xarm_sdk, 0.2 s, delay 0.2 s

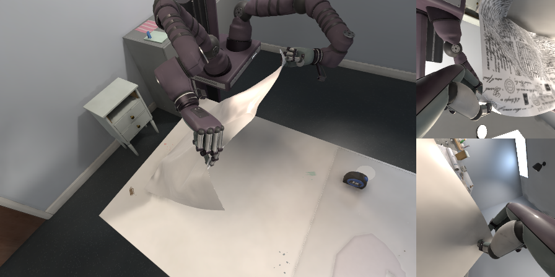R 473 -805 1278, 29 -54 -79, 93 -2 35, 0, tips 14 35 140, 16 46 143, 7 37 65, -9 36 57, -23 35 52. L 486 -285 1249, -22 -83 52, 93 -2 36, 0, tips 9 -34 140, 16 -45 142, 7 -38 65, -9 -36 58, -23 -35 52. Camera 664 -994 1754, -40 42 -81, 83 54 -13
right.set_servo_cartesian([472.8, -805.4, 1277.6, 155.8, 29.9, 76.2])
right.set_gripper_position(0)
right.move_thumb(14.5, 35.1, 139.6)
right.move_index(15.6, 45.6, 142.5)
right.move_middle(7.2, 37.3, 65.4)
right.move_ring(-8.9, 36.0, 57.4)
right.move_little(-22.8, 35.5, 52.0)
left.set_servo_cartesian([485.5, -284.6, 1249.3, 34.3, 50.9, -63.3])
left.set_gripper_position(0)
left.move_thumb(8.9, -34.1, 139.8)
left.move_index(15.9, -45.1, 142.5)
left.move_middle(6.9, -37.8, 65.3)
left.move_ring(-9.0, -36.2, 57.7)
left.move_little(-23.3, -35.2, 51.8)

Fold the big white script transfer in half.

right.set_servo_cartesian([473.5, -806.0, 1276.7, 155.7, 29.9, 76.2])
right.move_thumb(15.8, 45.2, 136.7)
right.move_index(17.8, 32.3, 136.5)
right.move_middle(7.0, 37.2, 66.0)
right.move_ring(-8.9, 35.4, 57.8)
right.move_little(-23.0, 34.9, 52.1)
left.set_servo_cartesian([485.4, -284.2, 1248.8, 34.4, 50.9, -63.2])
left.move_thumb(15.3, -44.4, 137.4)
left.move_index(17.4, -33.1, 137.0)
left.move_middle(6.8, -37.9, 65.3)
left.move_ring(-9.0, -36.3, 57.7)
left.move_little(-23.3, -35.0, 52.5)
